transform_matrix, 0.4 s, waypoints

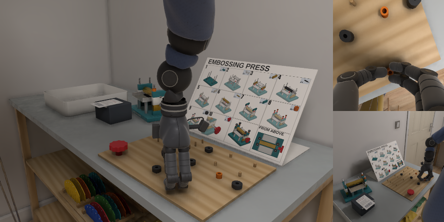R 488 -506 19, 0 0 -100, -44 -90 0, 2, tips 0 -14 158, 15 11 159, -15 11 160. Base. Camera 107 -975 389, 58 76 -29, 79 -61 0
matrix: 0.896 -0.445 -0.004 0.488 -0.445 -0.896 -0.001 -0.506 -0.004 0.003 -1.000 0.019; gripper: 0.002; thumb: 0.000 -0.014 0.158; index: 0.015 0.011 0.159; middle: -0.015 0.011 0.160
base: 0.000 0.000 0.000

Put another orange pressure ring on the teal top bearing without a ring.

matrix: 0.896 -0.444 -0.006 0.505 -0.444 -0.896 -0.001 -0.475 -0.005 0.003 -1.000 0.073; gripper: 0.000; thumb: 0.000 -0.012 0.157; index: 0.015 0.009 0.159; middle: -0.015 0.010 0.159
base: 0.000 0.000 0.001
